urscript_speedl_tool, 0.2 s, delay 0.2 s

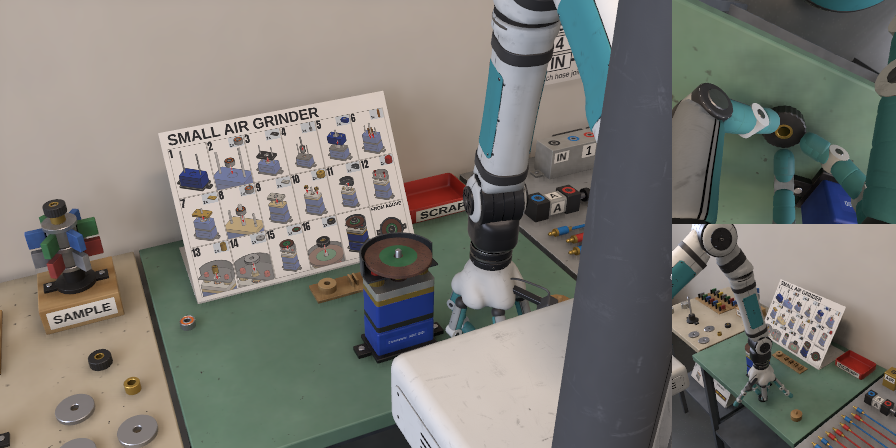R 190 753 858, 0 100 0, -99 0 17, 27, tips 0 -19 139, 107 -35 135, 13 18 141, -14 19 141, -106 -35 135. Base. Camera 775, -3 53 85, 100 5 0

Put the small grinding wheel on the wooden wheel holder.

speedl(in_tool([0.002, 0.000, -0.026, 0.00, 0.00, 0.00]), a=5)
rq_move(169)
set_thumb([0.000, 0.000, 0.000])
set_index([0.006, -0.001, -0.004])
set_middle([0.000, 0.000, 0.000])
set_ring([0.000, 0.000, 0.000])
set_little([0.000, 0.000, 0.000])
set_base([0.000, 0.000, 0.00])
